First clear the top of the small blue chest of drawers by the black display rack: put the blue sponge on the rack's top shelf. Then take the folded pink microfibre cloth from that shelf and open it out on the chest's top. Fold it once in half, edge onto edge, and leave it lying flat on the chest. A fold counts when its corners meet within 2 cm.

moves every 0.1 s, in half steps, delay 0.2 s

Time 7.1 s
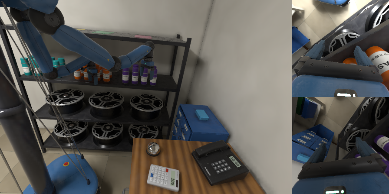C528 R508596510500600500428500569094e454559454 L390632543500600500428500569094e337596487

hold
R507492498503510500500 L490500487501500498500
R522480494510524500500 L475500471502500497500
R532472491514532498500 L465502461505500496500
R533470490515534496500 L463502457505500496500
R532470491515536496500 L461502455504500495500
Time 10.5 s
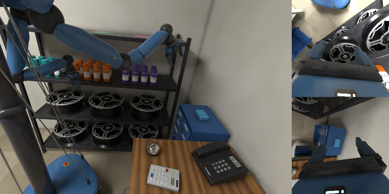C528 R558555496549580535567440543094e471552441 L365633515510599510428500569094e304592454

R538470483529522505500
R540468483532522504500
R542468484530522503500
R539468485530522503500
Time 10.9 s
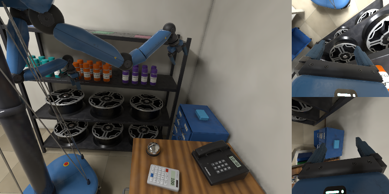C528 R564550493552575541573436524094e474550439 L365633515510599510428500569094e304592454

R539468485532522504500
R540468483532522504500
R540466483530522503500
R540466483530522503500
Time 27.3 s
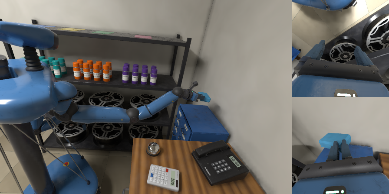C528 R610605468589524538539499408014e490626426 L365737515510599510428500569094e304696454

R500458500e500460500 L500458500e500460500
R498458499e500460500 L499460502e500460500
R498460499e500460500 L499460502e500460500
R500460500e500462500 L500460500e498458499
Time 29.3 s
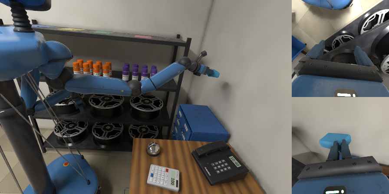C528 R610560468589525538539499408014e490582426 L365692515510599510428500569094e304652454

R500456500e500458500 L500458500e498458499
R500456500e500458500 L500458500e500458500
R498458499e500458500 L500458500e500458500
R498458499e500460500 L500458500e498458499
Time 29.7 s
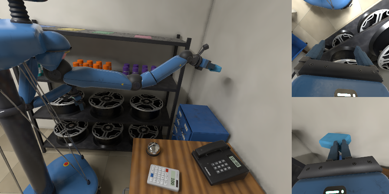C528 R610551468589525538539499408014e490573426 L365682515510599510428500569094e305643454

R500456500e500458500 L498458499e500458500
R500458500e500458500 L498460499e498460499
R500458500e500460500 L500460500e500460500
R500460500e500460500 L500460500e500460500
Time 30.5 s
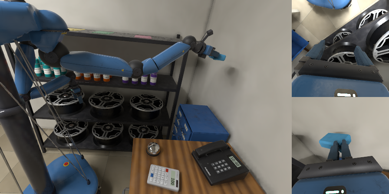C528 R610532468589525538539499408014e490555426 L365664515510599510428500569094e304625454

R500464500e500464500 L500464500e498460499
R499470502e498468499 L498470499e497458498
R499476502e498476499 L498476499e497466498
R500482500e500482500 L500484500e498480499
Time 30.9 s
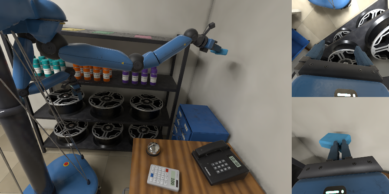C528 R610524468589525538539499408014e490546426 L365656515510599510428500569094e304616454

R498488499 L500490500e500492500
hold
hold
hold
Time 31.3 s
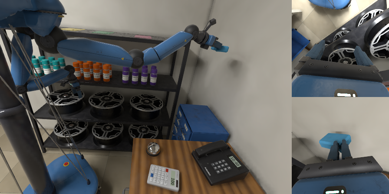C528 R610521468589525538539499408014e489543426 L365652515509599510428500569094e304611454

R500492500e501492498 L500492500e500494500
R500478500e501478498 L500478500e500480500
R500462500e501464498 L499462502e500466500
R498450499e501454498 L499452502e502460501
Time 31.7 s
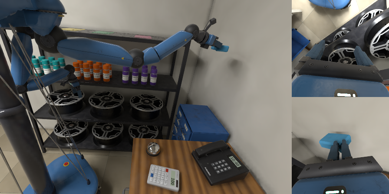C528 R610519468589525538539499408014e489540426 L365650515510599510428500569094e304609454

R498446499e501452498 L500448500e502460501
R498452499e501454498 L498454499e500460500
R500458500e500458500 L498458499e500460500
R500462500e500462500 L500462500e500460500
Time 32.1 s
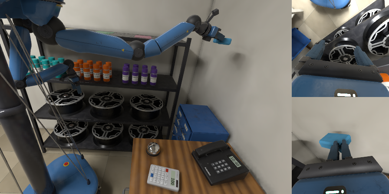C528 R610508468589525538539499408014e490530426 L365640515510599510428500569094e305600454

R500466500e498464499 L500464500e498460499
R500476500e498472499 L500474500e497460498
hold
hold
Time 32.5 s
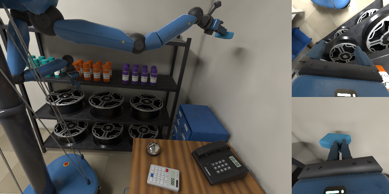C528 R610501468589525538539499408014e490524426 L365632515510599510428500569094e304593454

hold
hold
hold
hold
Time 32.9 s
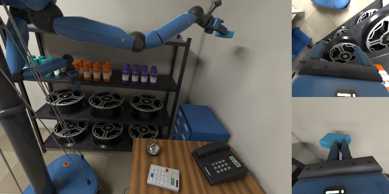C528 R610501468589525538539499408014e489522426 L365632515509599510428500569094e304590454

R473500535500492500500
R451502571500486500500
R444506588499484502500
R444504588499484502500
R443506585500482500500
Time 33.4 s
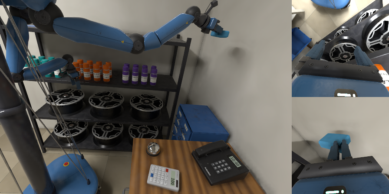C528 R605501475587525543544499410014e488526429 L365632515509599510428500569094e304590454

R446506582502482501500
R444504581500484503500
R444504581499484502500
R445504583500482500500
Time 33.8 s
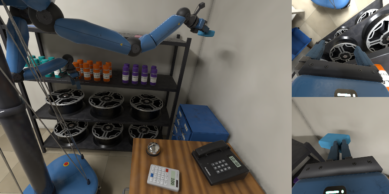C528 R593502494581526553555499417014e484530436 L365632515510599510428500569094e304591454

R443504585500482500500
R442506584499484502500
R443506582500484503500
R443506582502484501500
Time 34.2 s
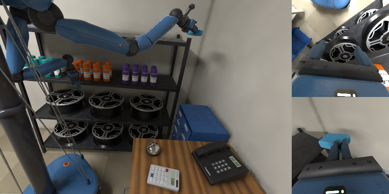C528 R581504513573526563565499424014e479532443 L365632515509599510428500569094e304590454

R448504576500484500500
R468502546499490502500
hold
hold
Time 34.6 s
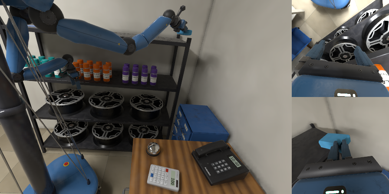C528 R569505531565527571574500433014e475531450 L365632515510599510428500569094e304590454

hold
hold
hold
R499500502
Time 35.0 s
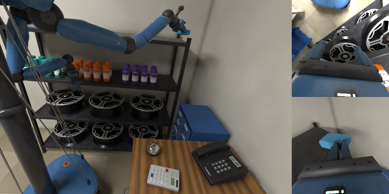C528 R568505533564528572575500434014e475531451 L365632515510599510428500569094e304590454

R500500500
R500500500
hold
hold
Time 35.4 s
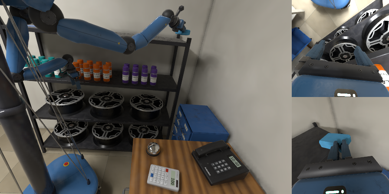C528 R568505533564528572575500434014e475531451 L365632515510599510428500569094e304590454

R486500532500496500500
R472502567500492500500
R464504581500492500500
R464504581500492500500
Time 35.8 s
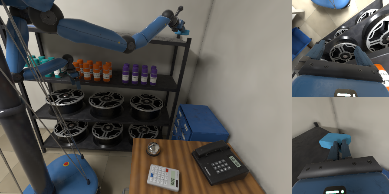C528 R566505537562528573576500435014e474530452 L365632515509599510428500569094e304590454

R464504578501492498500
R465506573501492498500
R465514566500494500500
R464518561500494500500
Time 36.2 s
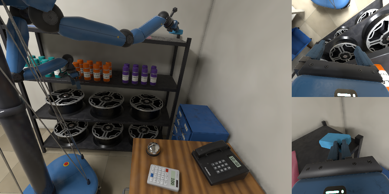C528 R559507555558527577580500440014e471523460 L365632515510599510428500569094e304590454

R462526557500494500500
R461528551500494500500
R474518531
hold
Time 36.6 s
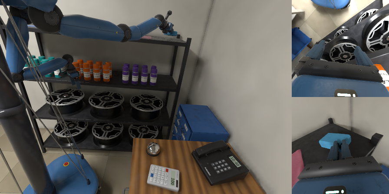C528 R551512569554527580583500444014e466517466 L365632515509599510428500569094e304590454

hold
hold
hold
hold
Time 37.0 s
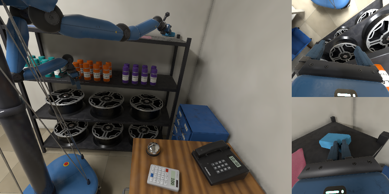C528 R549513571553527580583500445014e465516467 L365632515510599510428500569094e304590454

hold
R499520502
R500540500
R500532500
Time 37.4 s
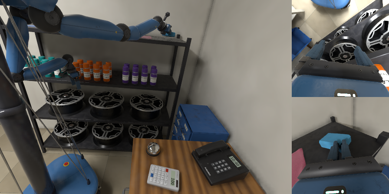C528 R549515571553527580583500445014e465517467 L365632515510599510428500569094e304590454

R501510498
hold
hold
hold
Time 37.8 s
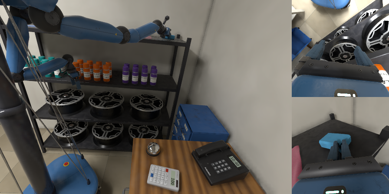C528 R549519571553527580583500445014e464520467 L365632515509599510428500569094e304590454

hold
hold
R499498502
hold
hold
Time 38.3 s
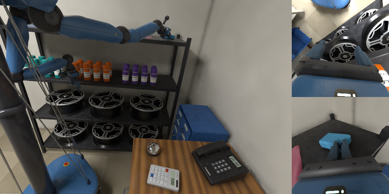C528 R549519571553527580583500445014e464520467 L365632515510599510428500569094e304590454

hold
R498502499
R498506499
R500510500
R500510500
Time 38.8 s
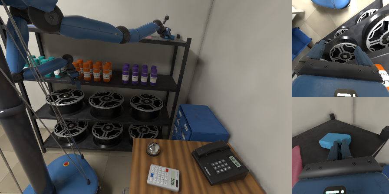C528 R549519571553527580583500445014e464520467 L365632515510599510428500569094e304590454

R500508500
R498506499
R498506499
R500506500
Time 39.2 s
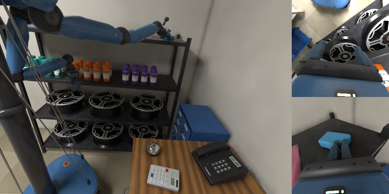C528 R549521571553527580583500445014e464521467 L365632515510599510428500569094e304590454

R500506500
hold
hold
hold
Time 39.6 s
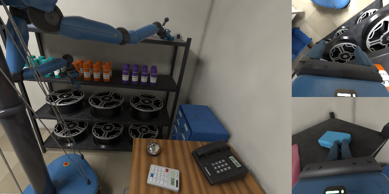C528 R548522571553527580583500445014e464522467 L365632515510599510428500569094e304590454

R502502501500500500536
hold
hold
hold
hold
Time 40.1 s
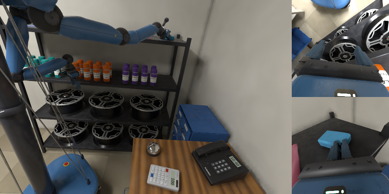C528 R548522571553527580583500445014e464522467 L365632515510599510428500569094e304590454

hold
hold
hold
hold
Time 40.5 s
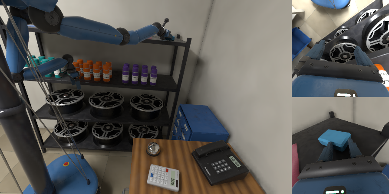C528 R549523572553527580583500445050e464522467 L365632515509599510428500569094e304591454

hold
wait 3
R487484480
R472468461499498502497
R461466455499494502500
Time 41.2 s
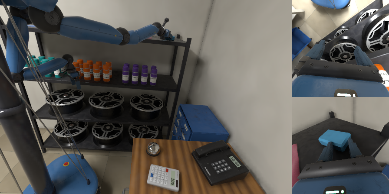C528 R549522571553527580583500445050e464522467 L365632515510599510428500569094e304590454

R455466461496488502500
R447470470493480502500
R440474480490472503500
R435478486489468504500
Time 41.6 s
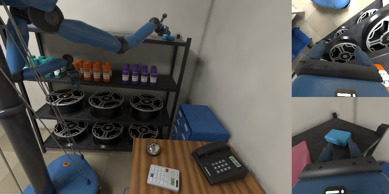C528 R541516563550529582586500448050e463535463 L365632515510599510428500569094e304591454

R434478488488466506500
R436480489489466504487
R435486493490466503486
R436494499493464502500
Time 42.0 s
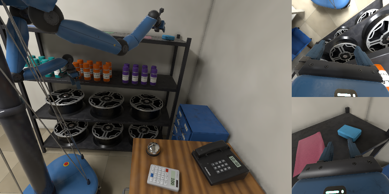C528 R527511559530536588595499468047e464536462 L365632515510599510428500569094e304590454

R438500503493464502497
R440504507494464501500
R440506510496464499500
R438506509494464501500
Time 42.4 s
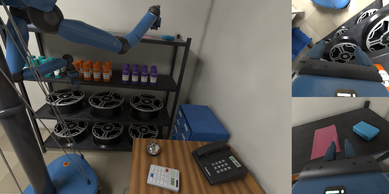C528 R514509559507542591600500493030e465533461 L365632515510599510428500569094e304591454

R440506507494464501495
R440506507496464499500
R441508505496466499500
R443516509496466499500
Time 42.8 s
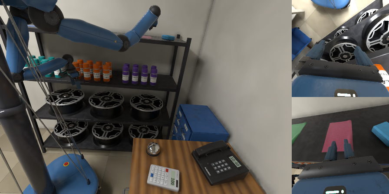C528 R501510561482545587598500520025e465530463 L365632515510599510428500569094e304590454

R445522513496464499497
R448530516496466499500 L500500500
R451534518497468498500
R465526513498476499500
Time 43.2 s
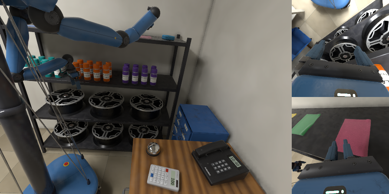C528 R488514563460548578589500545022e464524466 L365632515510599510428500569094e304590454

R485510504
hold
hold
hold
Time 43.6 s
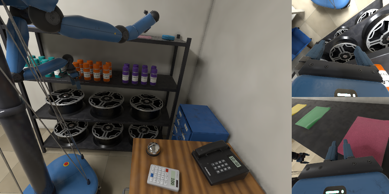C528 R480519566448550570580500560022e462519469 L365632515510599510428500569094e304590454

hold
hold
R502500501
R502500501
